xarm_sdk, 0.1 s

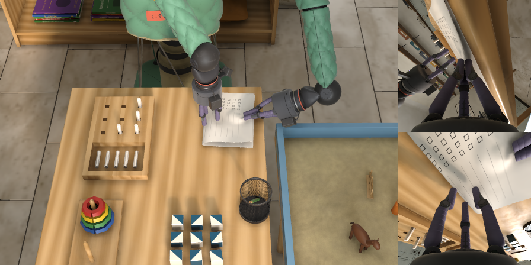R 602 138 35, 0 3 -100, 8 100 3, 36. L 589 252 19, 0 -90 -43, 0 43 -90, 4. Camera 1702 172 1357, -62 -4 -79, -2 100 -3
right.set_servo_cartesian([602.2, 138.1, 35.3, 178.4, -0.4, 175.5])
right.set_gripper_position(296)
left.set_servo_cartesian([589.3, 252.4, 19.0, -115.8, 0.0, -179.9])
left.set_gripper_position(32)

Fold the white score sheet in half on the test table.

right.set_servo_cartesian([649.5, 134.3, 25.2, 178.1, 0.1, 175.6])
left.set_servo_cartesian([588.5, 251.9, 16.3, -116.0, -0.1, -179.9])
left.set_gripper_position(56)
